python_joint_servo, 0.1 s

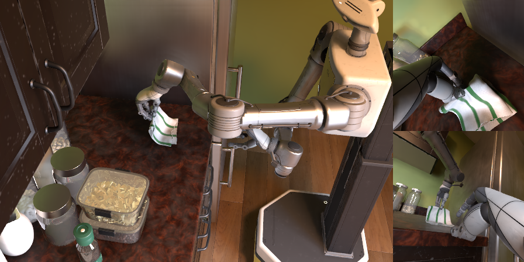R joints 23 -5 -80 92 -81 -102 98, 448 125 962, 90 -3 -43, 38 -37 85, 15, tips 15 29 134, 16 73 136, 7 47 80, -11 43 71. L joints 90 42 -89 91 66 -64 76, 757 80 1010, -12 0 -99, -99 1 12, 0, tips 17 -44 134, 26 -56 136, 4 -54 135, -11 -51 131. Torso joints 731. Camera 415 1296 2099, 10 -72 -69, -99 -14 1
right.servo_j([0.395, -0.089, -1.396, 1.599, -1.421, -1.788, 1.707])
right.gripper.move(0.015)
right.move_thumb(0.015, 0.029, 0.134)
right.move_index(0.016, 0.073, 0.136)
right.move_middle(0.007, 0.047, 0.080)
right.move_ring(-0.011, 0.043, 0.071)
left.servo_j([1.568, 0.731, -1.559, 1.587, 1.160, -1.121, 1.325])
left.gripper.move(0.000)
left.move_thumb(0.017, -0.044, 0.134)
left.move_index(0.026, -0.056, 0.136)
left.move_middle(0.004, -0.054, 0.135)
left.move_ring(-0.011, -0.051, 0.131)
torso.move(0.731)

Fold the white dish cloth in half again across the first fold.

right.move_middle(0.007, 0.046, 0.080)
left.servo_j([1.606, 0.783, -1.533, 1.689, 1.204, -1.187, 1.349])
left.move_thumb(0.023, -0.089, 0.107)
left.move_index(0.018, -0.030, 0.122)
left.move_middle(0.005, -0.041, 0.128)
